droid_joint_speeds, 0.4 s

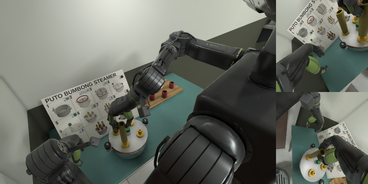R joints 96 -6 -90 108 58 -75 74, 321 198 1047, 3 1 -100, 69 72 3, 18, tips 16 30 124, 24 63 125, 6 64 125, -10 43 56, -22 42 51. L joints 9 25 33 127 49 -111 -22, 369 369 972, 0 0 -100, -93 36 0, 41, tips 15 -19 124, 23 -75 125, 6 -75 125, -10 -40 66, -22 -39 60. Torso joints 460. Base. Camera 11 356 1470, 61 -49 -62, -66 -75 -6

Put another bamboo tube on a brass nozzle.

[-0.02, 0.01, -0.02, 0.01, -0.03, 0.01, 0.01, 0.96, 0.000, 0.000, 0.000, 0.000, 0.000, 0.000, 0.000, 0.000, 0.000, 0.000, 0.000, 0.000, 0.000, 0.000, 0.000, 0.00, 0.00, 0.00, 0.00, 0.00, 0.00, 0.00, 0.58, 0.000, 0.000, 0.000, 0.000, 0.000, 0.000, 0.000, 0.000, 0.000, 0.000, 0.000, 0.000, 0.000, 0.000, 0.000, 0.000, 0.000, 0.000, 0.000]
